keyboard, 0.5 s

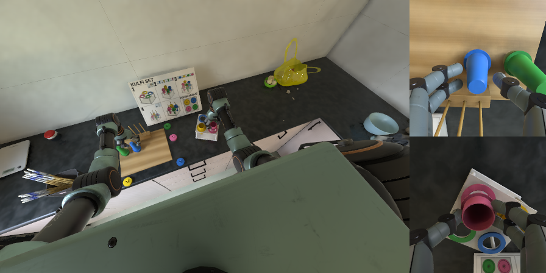R 54 693 461, -1 100 1, -92 0 -40, 33, tips 0 -26 145, 12 25 147, -12 24 147. L -435 744 352, 0 100 0, -94 0 -34, 40, tips 0 29 146, 12 -28 147, -12 -28 146. Base. Head -20 61. Camera 832, 0 88 48, 100 0 0

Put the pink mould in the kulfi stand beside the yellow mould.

R> a1 f13 x15 L> f5 x1
